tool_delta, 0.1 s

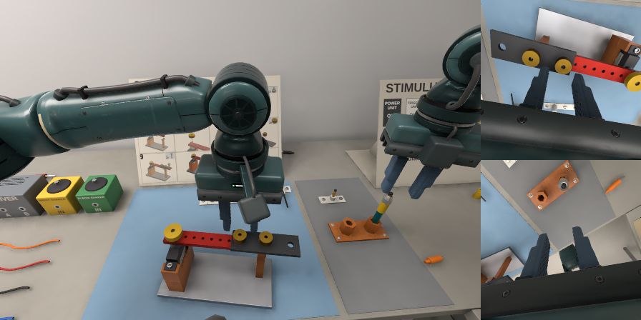R 274 264 270, 0 100 -1, 95 0 -31, 33. L 0 297 223, 1 100 1, -100 1 7, 32. Base. Head -6 37. Camera 1302, 0 60 80, 100 0 0

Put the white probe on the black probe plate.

R500500500 L457502483500500498500 B500500500 E500500
